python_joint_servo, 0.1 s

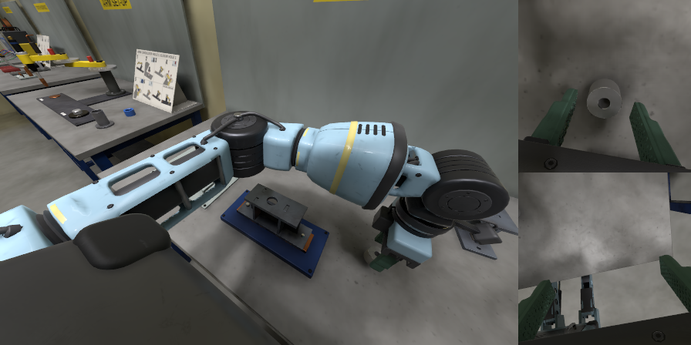R joints 20 133 36 113 137 -90 41, 383 -295 285, 0 0 -100, 0 -100 0, 110. L joints 121 0 -88 83 90 -92 -7, 476 -76 45, 1 0 -100, -100 0 -1, 56. Torso joints 358. Base. Head 34 42. Camera 200 47 416, 61 42 -67, 56 -83 0
right.servo_j([0.356, 2.322, 0.637, 1.976, 2.389, -1.569, 0.722])
right.gripper.move(0.110)
left.servo_j([2.111, 0.007, -1.538, 1.451, 1.565, -1.604, -0.127])
left.gripper.move(0.056)
torso.move(0.358)
base.move(0.000, 0.000, 0.000)
head.move(0.594, 0.735)

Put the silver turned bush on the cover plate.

right.servo_j([0.355, 2.322, 0.637, 1.977, 2.388, -1.567, 0.723])
left.servo_j([2.095, 0.005, -1.573, 1.448, 1.555, -1.567, -0.129])
